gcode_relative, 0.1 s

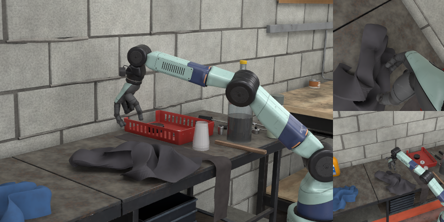R 682 -162 1083, -34 19 -92, 80 -47 -39, 66, tips 15 7 125, 24 87 126, 6 87 125, -10 41 66, -21 39 60. Camera 687 1647 1524, -7 -97 -22, -100 7 2

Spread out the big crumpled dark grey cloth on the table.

G91 G1 X3.6 Y17.3 Z-14.0 A0.8 B1.1 C0.5 S66.1
